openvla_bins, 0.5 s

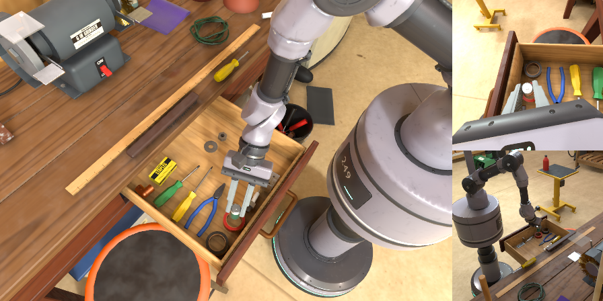R 25 146 765, -21 88 43, -95 -28 12, 25. Camera 823, 5 -52 -85

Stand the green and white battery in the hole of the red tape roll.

128 132 132 126 126 126 1
